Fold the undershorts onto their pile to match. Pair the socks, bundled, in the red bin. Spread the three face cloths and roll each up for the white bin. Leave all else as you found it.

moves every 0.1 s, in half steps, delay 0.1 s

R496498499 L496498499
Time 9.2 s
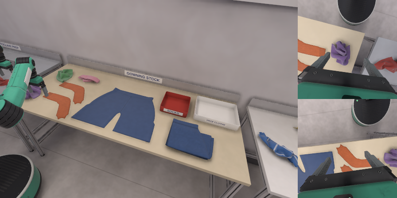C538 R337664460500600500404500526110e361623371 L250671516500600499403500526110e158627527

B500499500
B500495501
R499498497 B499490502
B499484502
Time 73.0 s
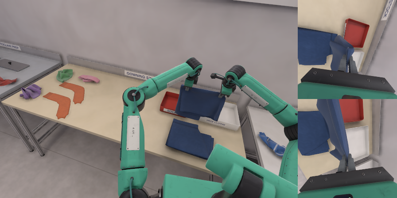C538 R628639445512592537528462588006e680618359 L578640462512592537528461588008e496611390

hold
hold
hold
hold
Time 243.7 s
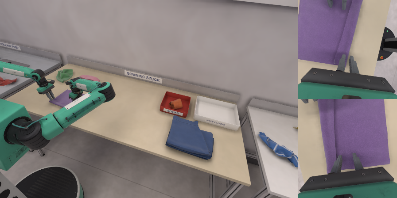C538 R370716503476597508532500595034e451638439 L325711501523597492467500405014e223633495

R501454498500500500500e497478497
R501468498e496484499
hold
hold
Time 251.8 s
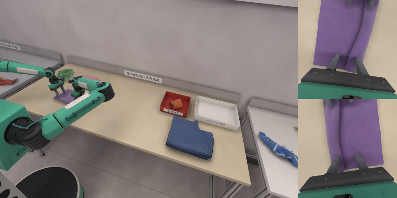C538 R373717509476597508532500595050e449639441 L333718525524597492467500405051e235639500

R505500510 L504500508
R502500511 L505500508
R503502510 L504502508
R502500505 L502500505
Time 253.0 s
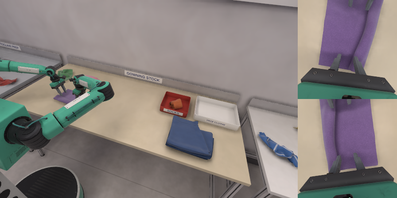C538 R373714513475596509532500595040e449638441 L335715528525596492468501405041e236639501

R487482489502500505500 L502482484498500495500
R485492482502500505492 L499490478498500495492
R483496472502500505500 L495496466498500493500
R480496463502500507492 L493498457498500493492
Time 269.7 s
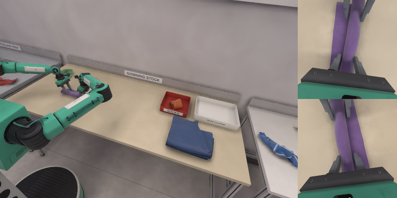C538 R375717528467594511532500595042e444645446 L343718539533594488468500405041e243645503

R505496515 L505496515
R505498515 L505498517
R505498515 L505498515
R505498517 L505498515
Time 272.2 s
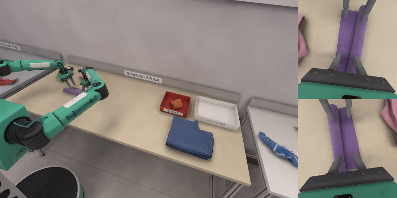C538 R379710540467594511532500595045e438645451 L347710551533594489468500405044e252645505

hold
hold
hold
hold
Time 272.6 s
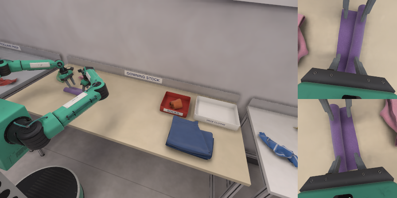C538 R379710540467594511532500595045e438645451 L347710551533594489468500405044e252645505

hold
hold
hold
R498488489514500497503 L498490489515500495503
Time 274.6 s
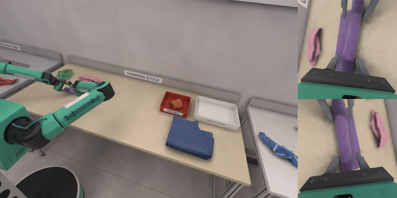C538 R376715532483578560527445579057e450637440 L344716543551578538473556422054e231640500

hold
hold
hold
hold
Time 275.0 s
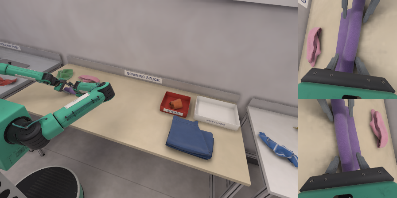C538 R376716533483577561527444578057e449639441 L344717544551577538473556422054e232641500

R501500498500500500492 L501500498500498500495
R501502498500500500485 L501502498500498500488
R501502498 L501502498
R501502498501500498494 L500502500502500501493
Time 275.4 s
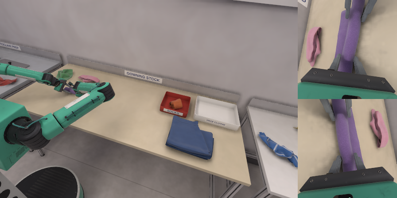C538 R376717533483577561527444578042e449639441 L344717544551577539474556422042e232642500

R501502498 L499502497
R501502498500500500492 L499502497500500500493
R501502498 L501502498
R501504498502500501494 L500504500500500500493
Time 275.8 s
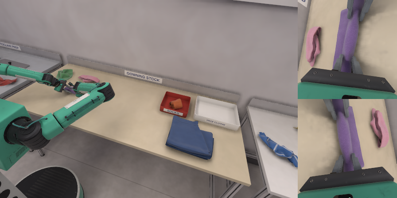C538 R377718533484577561526444578028e449639441 L344718544550577539474557422028e232642500

hold
R498502499 L499502497
R498502499
hold
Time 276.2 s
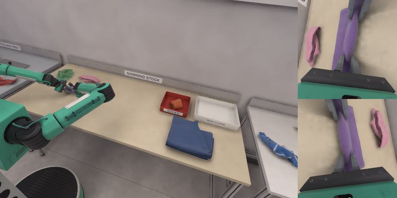C538 R376718533483577562526443578022e450640441 L344719544550577539474557422022e232643500

hold
L501500498
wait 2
R501498498
R501498496493500502500 L499498497493500502500
R500498494481500506500 L498498495481500506500
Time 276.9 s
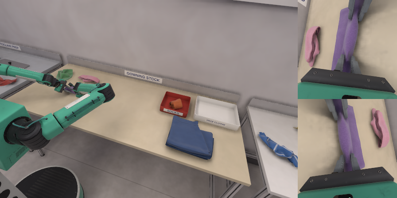C538 R376719533483577562526443578022e450640441 L344719544550577539474557422022e232643500

R498498493471500509500e481476512 L498496493472502511500
R496496492469500510500 L499496491470502512500
R496496492469500510500 L497496490469500510500
R497498490468500512500 L497496490469500510500e525504507
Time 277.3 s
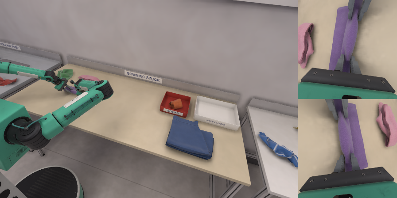C538 R376718532479586547529459587022e447636442 L344719543545586525470541414022e235640501

R497496490468500512500 L498496489469500510500
R497496490471500510500 L498498489470500512500
R497498490471500510500 L497498490470500512500
R497498490469500510500 L497496490469502510500
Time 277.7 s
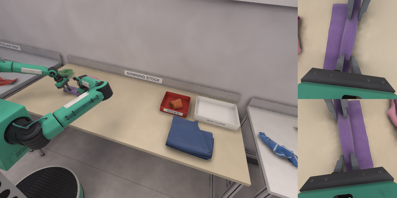C538 R376718530472592527532483593022e446640444 L343719541539592504469518407021e240641502

R497498490469500510500 L497498490469500510500
R497498490469500510500 L497498490469500510500
R499496491469500510500 L497496490468500512500
R497498490468500512500 L497498490470500512500
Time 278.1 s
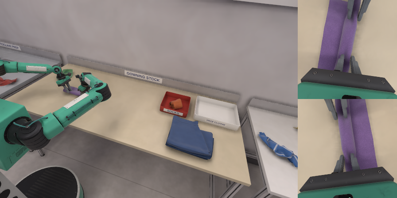C538 R375718529465593505532507594022e442645448 L343718540532593483468493406021e246645504

R497496490470500512500 L497496490471500510500
R497498490471500510500 L497496490469500510500
R497496490469500510500 L497498490468502512500
R497498490469498510500 L497498490470502512500
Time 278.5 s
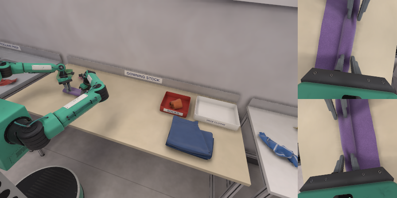C538 R375717527457589485531531590022e437650452 L342718538525589461470469410021e255649505

R497498490471498510500 L497498490471500510500
R497498490469500510500 L497498490471500510500
R497498490469500510500 L495500490468500512500
R497502490469500510500 L495500492470500512500
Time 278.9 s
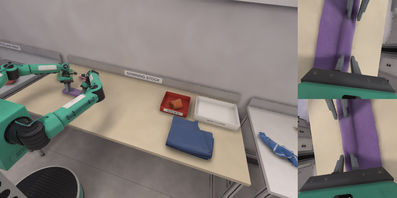C538 R374716526450579465527553581022e429656457 L342717537518580442472448419021e265654506

R499502491469500508500 L496502492471500510500
R497502490469500508500 L497502490471500510500
R497502490476500506500 L495504490475502510500
L496504492
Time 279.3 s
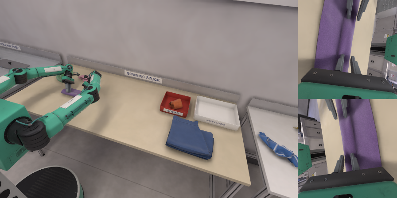C538 R374716525445565448522571566021e418663462 L341716536513566426477429433021e278661504

hold
hold
hold
hold
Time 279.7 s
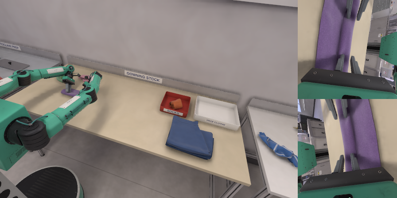C538 R374716524444562445521575563021e415664463 L341716535511561422478425438021e283663503

R503492503510500495504 L501492503511498498505
R505478508520500492509 L504478508522498493509
R505472510525500490500e529454490 L500474511529500491500
R504476508528500489508 L501476509529500491508
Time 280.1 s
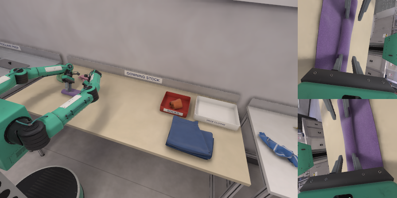C538 R374713526446568451523569569030e418661462 L342714537513568428476432431030e278660504

R502480505529500490500 L502480505529500491500
R501486503531500490508 L501486503529498490508
R501486503531500490500 L501486503531498490500e452464502
R500486500531502490508 L500486500531500490508e454464498
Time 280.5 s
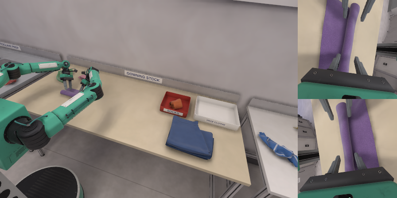C538 R375710527452581467527550582046e428652458 L342711539518581444472450418046e266651505

R501488498531502490500 L501488498532500488500e452472497
R501490496531500490508 L500490496530500488508e451474495
R498492493529500490500 L496492494529500490500
R499492491529500490508 L496492492531500490508
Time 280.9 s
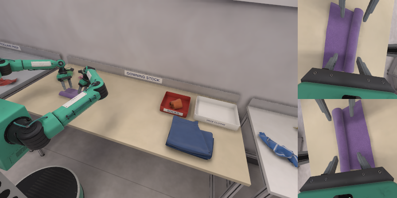C538 R375708527458590487531528591062e437645452 L342709538525590464469472409062e255643505

R498494489531500490500e529470474 L497494490531498490500
R496494488529500490500 L497496486528500489500
R497496490517500494500 L497496490517500494500
hold
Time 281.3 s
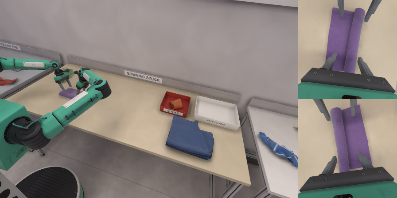C538 R374707525465594507532505595070e444637445 L341708536532593484468495406070e243638502

L500498500
hold
R498500495502500501510 L500498496501500498510
R496508492504500500500 L498508493505500498500
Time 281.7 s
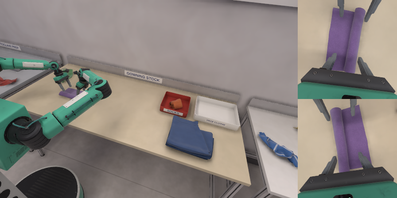C538 R374707525465593507532505595071e444637445 L342708537532594484468495405070e243638502

R498518489508502496510 L495518490508500496514
R496524488510500497500 L497522486510500497500
R496522488510500497500 L496522488510500497500
R497522490 L496524492
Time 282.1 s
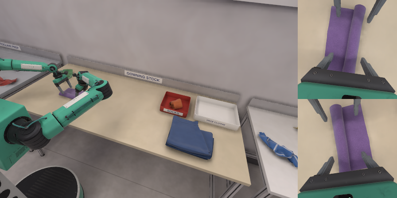C538 R373711524467593512532499595090e446638444 L341712535534594490468501405090e240638502

R500524496 L500526496500500500500
R501526498 L501526498
R500526500 L501526498
R501524498497500501500 L501524498
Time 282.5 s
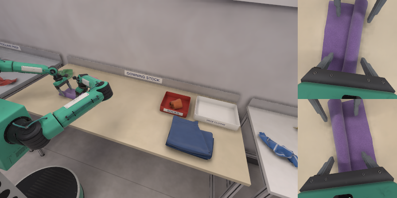C538 R373717523467594513532498595090e446640444 L341718534534594490468502405090e240641502

R501522498497500501492 L500522500498500499493
R500514500 L501514503497500501500
R500504504497500501487 L501502503497500501493
R502498505 L502496505497500501500
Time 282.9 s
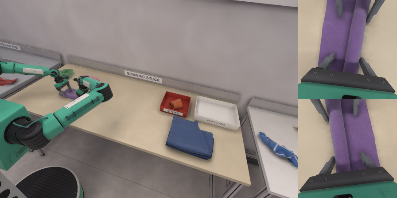C538 R373721524466593512532499595076e446643445 L341722535534594489467500405076e241644503

R502498505496500500497 L502496505495500502497
R500496504490500503500 L502496505490500503500
R500496504488500504496 L501496503488500504496
R501496503485500505500 L501496503485500505500
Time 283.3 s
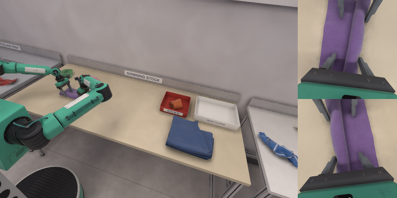C538 R374720525465593507532505595068e444644446 L341721536532593484468495406069e243645503

R502494501485500505497 L501494503485500505497
R501496503485500505500 L501494503485500505500
R501496503485500505496 L501494503485500505496
R501494503483500505500 L501494503485500505500
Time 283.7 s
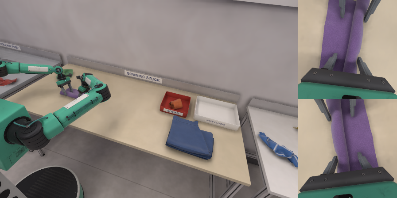C538 R374720526461592497532516593061e442647448 L342720537529592474468483407062e248646504

R501494503483500505497 L502494501485500505496
R501496503485500505500 L501496503485500505500
R503496503485500505496 L501496503485500505497
R503498503485500505500 L501496503485500505500
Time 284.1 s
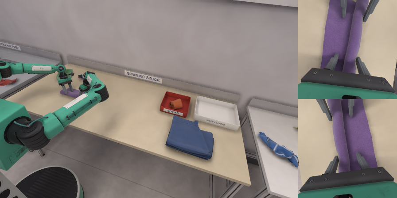C538 R375719527458590487531528591054e438649451 L342719538525590464469472409055e253648505

R500498504483500505496 L501496503485500505496
R501498503483500505500 L501496503485500505500
R501498503485500505500 L501496503485500505500
hold
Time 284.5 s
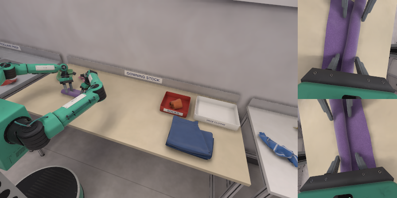C538 R375718528455586476530540587050e433652455 L342719539522586454470461413050e259651505

R501500498497500501500
L499500497499500502500
hold
L501500498
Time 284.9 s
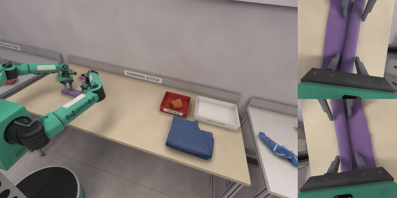C538 R375718528453585474529542586050e432653455 L342718539521585451471458414050e262652506

L500498500501500498500
R501500503508500496500 L501496503508500496500e502490501
R503498510515500495500e503486497 L504496508515500495500
R505494510517500494500 L505492510519500494500
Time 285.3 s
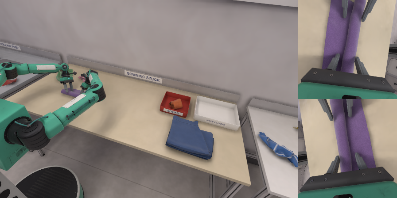C538 R375718529455586477530539587050e432653455 L343718540522586454470461413050e261651505

R505490510520500492500 L502492511519500494500
R505490510520500492500 L502492511519500494500
R504492512519500494500 L505490510520500492500
R504494512517500495500 L505492510517500494500
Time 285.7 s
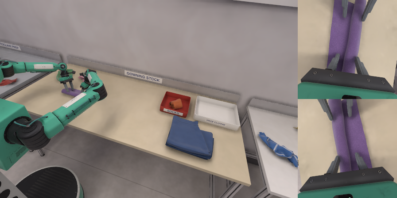C538 R376716532459591489531525592050e435648453 L344717543526591467469475408051e258647505

R505494510515500495500 L504494512515500495500
R505494510515500495500 L506496513513500494500
R504496512514500497500 L504494512513500494500
R504496512512500496500 L503494510514500497500
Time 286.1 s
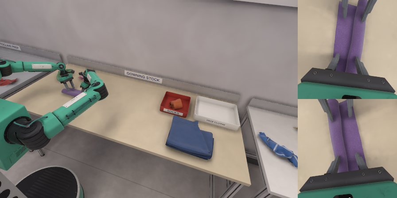C538 R377716535462593500532513594050e437646452 L345716546530593476468487406051e255645505

R503496510512500496500 L503494510514500497500
R502496505510500497500 L502496505
hold
hold
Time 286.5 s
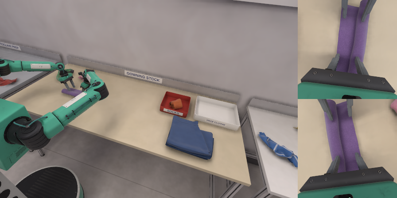C538 R378715537465593506532506595050e438645451 L345716548531593483467494406051e253644505

hold
R499482497505500498504 L499484497508500496503
R498468495512500496540 L498470495512500496540
R493474478512502496540 L492474480512500496540
R490492464507500498524 L489492466508498496524
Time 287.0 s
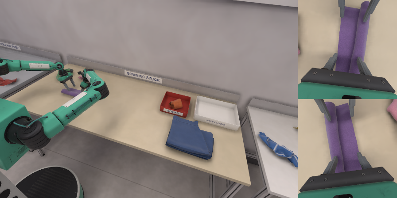C538 R378712537466593510532502595075e439642450 L345713548533594487467499406075e250642504

R493510474503500499500 L491510473
R497518490 L497516490500500500500
R498522499 L501522498
R501522498e493512508 L500522500
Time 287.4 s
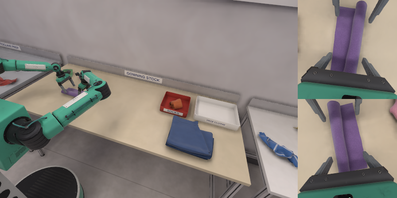C538 R376713532467594513532498595099e442641447 L344714543534593491468502405099e245641503

R501520498e493510506 L499520497
R499518497 L499520497
R499520497 L501520498499500502500
R501520498497500501492 L500520500497500501493
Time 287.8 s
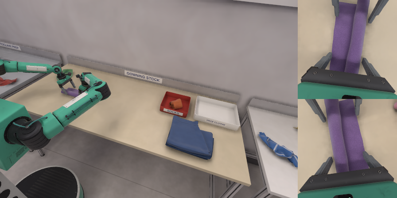C538 R376718532467594513532498595099e442643448 L344719543534593490468502405099e246643504

R502512501 L502512501
R501504503497500501494 L501502503498500499492
R502498505497500501500 L502496505497500501500
R504498506496500500495 L502498507497500503495
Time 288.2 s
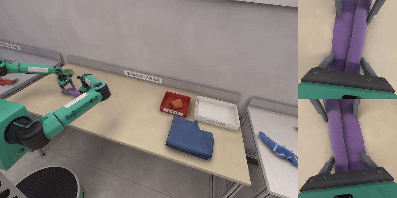C538 R377721533466593512532500595085e441645448 L344722544534593489468500405085e247645504

R502498505490500503500 L502496505492500504500
R502494505486500503495 L502494505486500503495
R500494504483500505500 L502494505483500505500
R500494504483500506495 L501494503483500506496
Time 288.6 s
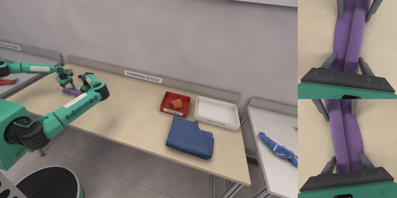C538 R377720534465593506532506594075e439646450 L345721545532593483468494406075e251647505

R501494503483500506500 L501492503483500506500
R501494503483500506495 L501492503483500506495
R500496504485500505500 L503494503485500505500
R501496503488500504496 L503496503490500505495
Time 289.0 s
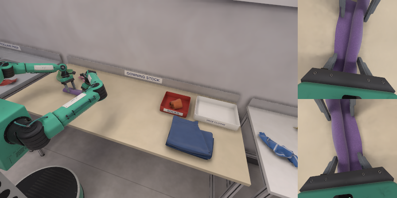C538 R378719535461592494532520593065e434649454 L345720547528592471468480407066e258649505

R503498503490500503500 L501496503490500503500
R501498503490500503495 L500498504490500503495
R502498505490500503500 L500498504490500503500
R502498505490500503495 L502498505492500504495
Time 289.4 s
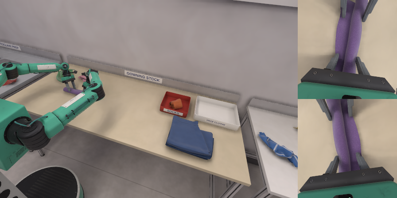C538 R378719537458590487531528591056e430652456 L345719548525590464469472409056e264651505

R500500504490500503500 L501498503490500505500
R501500503490500503495 L501498503490500505495
R501500503490500503500 L501500503490502503500
R503500503490500505495 L500498504490500503495
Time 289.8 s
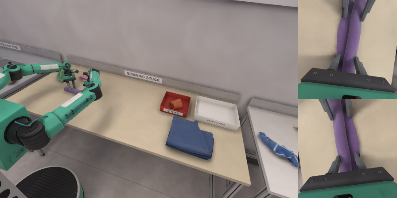C538 R378718538456588480530535589045e425654459 L346719549523587457470465411046e270653505

R503502503488500504500 L502500505490500505500
R501500503490500503500 L501500503490500505500
R500502500494500500500
hold
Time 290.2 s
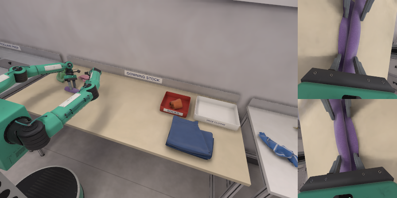C538 R379718539453584474529543586040e418657462 L346719551520585451471457414040e279657504

R499502497500500500500
L501500498500500500500
hold
hold
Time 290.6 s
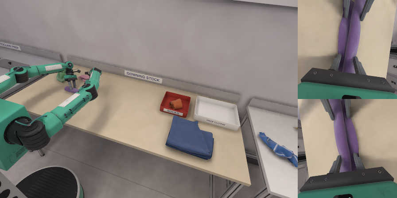C538 R379718540453584473529544585040e417658462 L346719551520584450471456415040e280657504

R502500501505500498500 L500496500507500498500
R502498505512500496503 L501494503512500496500
R504494508515500495500 L502492507515500495500
R502490507515500495500 L502490507515500495500
